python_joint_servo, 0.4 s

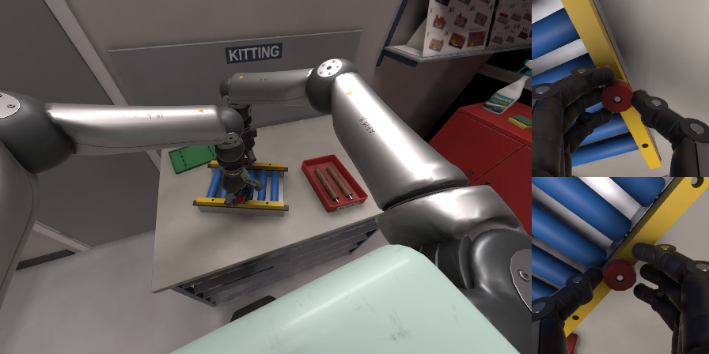R joints 102 14 -120 60 -71 23 121, 667 -162 952, 0 0 -100, 96 28 0, 36, tips 0 -27 145, 23 20 145, 0 27 147, -23 20 146. L joints 105 -3 -110 86 -70 16 127, 489 -76 953, 0 1 -100, -61 80 1, 25, tips 0 19 144, 23 -14 144, 0 -23 147, -23 -14 144. Torso joints 755. Base. Head -22 49. Camera 128 -30 1479, 60 -25 -76, -38 -93 0
right.servo_j([1.784, 0.237, -2.100, 1.048, -1.247, 0.406, 2.116])
right.gripper.move(0.036)
right.move_thumb(0.000, -0.027, 0.145)
right.move_index(0.023, 0.020, 0.145)
right.move_middle(0.000, 0.027, 0.147)
right.move_ring(-0.023, 0.020, 0.146)
left.servo_j([1.830, -0.061, -1.926, 1.508, -1.223, 0.279, 2.222])
left.gripper.move(0.025)
left.move_thumb(0.000, 0.019, 0.144)
left.move_index(0.023, -0.014, 0.144)
left.move_middle(0.000, -0.023, 0.147)
left.move_ring(-0.023, -0.014, 0.144)
torso.move(0.755)
base.move(0.000, 0.000, 0.000)
head.move(-0.390, 0.856)

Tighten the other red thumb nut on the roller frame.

right.servo_j([1.867, 0.209, -2.284, 1.118, -1.084, 0.530, 1.277])
right.gripper.move(0.040)
right.move_thumb(0.000, -0.031, 0.145)
right.move_index(0.023, 0.028, 0.146)
right.move_middle(0.000, 0.028, 0.147)
right.move_ring(-0.023, 0.028, 0.147)
left.servo_j([1.939, -0.104, -2.062, 1.543, -1.057, 0.376, 1.353])
left.gripper.move(0.009)
left.move_thumb(0.000, 0.000, 0.135)
left.move_index(0.023, -0.009, 0.143)
left.move_middle(0.000, -0.005, 0.141)
left.move_ring(-0.023, -0.008, 0.143)
